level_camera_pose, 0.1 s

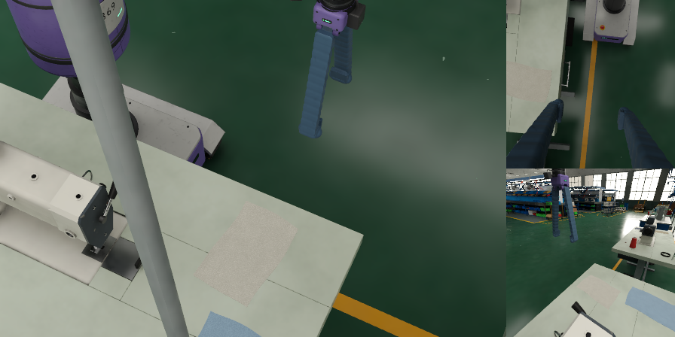R 133 1286 935, 1 100 1, 46 -1 89, 128. Camera 2330, -1 86 51, 100 1 0
R533821484501600501546499589128

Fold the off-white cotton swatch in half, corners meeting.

R527825474500600500546500589105
